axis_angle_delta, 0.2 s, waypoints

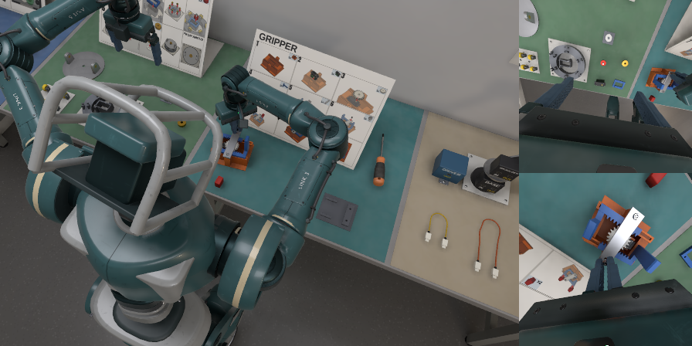R 464 22 81, 0 0 -100, -78 63 0, 8. L 444 302 282, -1 0 -100, 1 -100 0, 110. Base. Camera -153 -279 1040, 46 16 -87, 40 -92 4

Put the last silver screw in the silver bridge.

right position: 0.0 0.1 -0.5; gripper: 0.0
left position: 0.0 0.0 0.0
base: 0.0 0.0 0.0
